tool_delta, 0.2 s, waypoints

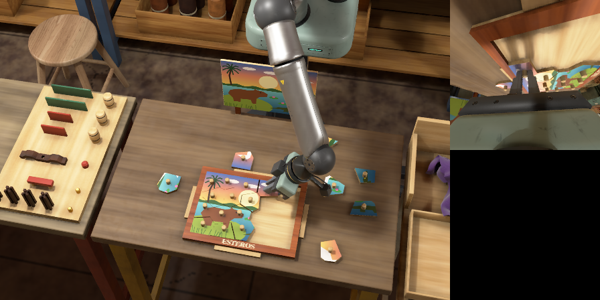R 48 1449 905, -51 84 19, -36 -1 -93, 11. Base. Camera 1480, -4 81 58, 100 5 0

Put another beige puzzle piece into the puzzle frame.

R498500501500500500498 B500500500
